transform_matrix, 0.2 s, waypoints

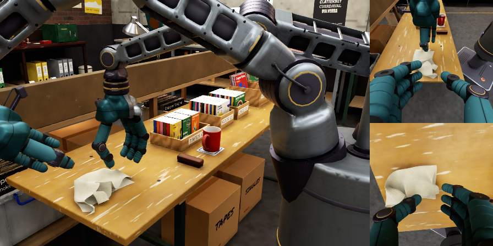R 384 626 93, 0 0 -100, 62 -79 0, 60, tips 0 -45 232, 37 43 235, 0 43 235, -37 43 235. L 172 799 202, 54 -54 -64, -71 -70 0, 56, tips 0 44 232, 37 -41 235, 0 -41 235, -37 -41 235. Camera -665 612 580, 92 -19 -33, -20 -98 1
right matrix: 0.788 0.615 0.002 0.384 0.615 -0.788 0.000 0.626 0.002 0.001 -1.000 0.093; gripper: 0.060; thumb: 0.000 -0.045 0.232; index: 0.037 0.043 0.235; middle: 0.000 0.043 0.235; ring: -0.037 0.043 0.235
left matrix: 0.455 -0.710 0.538 0.172 -0.457 -0.705 -0.543 0.799 0.764 0.001 -0.645 0.202; gripper: 0.056; thumb: 0.000 0.044 0.232; index: 0.037 -0.041 0.235; middle: 0.000 -0.041 0.235; ring: -0.037 -0.041 0.235

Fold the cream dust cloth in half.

right matrix: 0.785 0.619 -0.001 0.383 0.619 -0.785 0.009 0.627 0.005 -0.007 -1.000 0.076; thumb: 0.000 -0.046 0.232
left matrix: 0.463 -0.706 0.537 0.172 -0.451 -0.709 -0.543 0.799 0.763 0.009 -0.646 0.202; index: 0.037 -0.040 0.234; ring: -0.037 -0.040 0.234
